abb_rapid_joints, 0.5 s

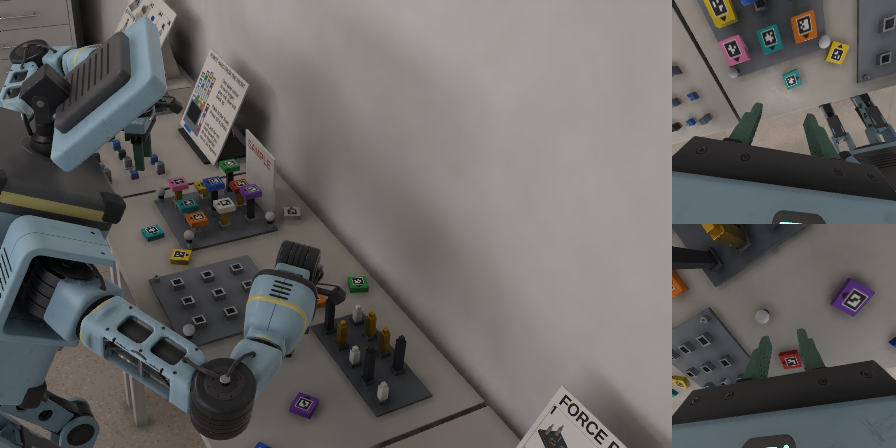R joints 89 61 -59 113 87 -95 62, 456 -297 90, -1 15 -99, -24 -96 -14, 37. L joints 144 71 -99 132 -72 96 31, 361 304 208, 0 0 -100, -50 -86 0, 58. Torso joints 403. Base. Camera -59 -1319 1114, 43 72 -55, 88 -48 6
T_ROB_R: MoveAbsJ [89.3,61.4,-59.0,113.5,86.7,-94.6,62.1], vmax, fine, tool0;
T_ROB_R: g_MoveTo 36.6;
T_ROB_L: MoveAbsJ [144.3,70.9,-99.4,131.5,-72.4,96.2,30.7], vmax, fine, tool0;
T_ROB_L: g_MoveTo 58.4;
Set_torso [402.8];
Set_base [0.0,0.0,0.0];

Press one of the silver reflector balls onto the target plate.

T_ROB_R: MoveAbsJ [100.2,55.3,-69.8,111.4,86.1,-96.3,59.2], vmax, fine, tool0;
